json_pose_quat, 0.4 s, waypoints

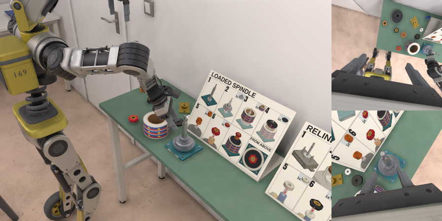R 386 -424 128, 36 -37 -86, -72 -70 0, 54. L 404 -12 471, 0 0 -100, 0 -100 0, 110. Base. Camera -264 -1153 893, 51 63 -58, 78 -63 0
{"right": {"position": [0.386, -0.424, 0.128], "rotation": [0.103, 0.888, -0.376, 0.245], "gripper": 0.054}, "left": {"position": [0.404, -0.012, 0.471], "rotation": [0.001, 1.000, 0.001, 0.000], "gripper": 0.110}, "base": [0.000, 0.000, 0.000]}

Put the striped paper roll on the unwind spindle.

{"right": {"position": [0.375, -0.362, 0.142], "rotation": [0.062, 0.936, -0.235, 0.254], "gripper": 0.050}, "left": {"position": [0.404, -0.013, 0.471]}}
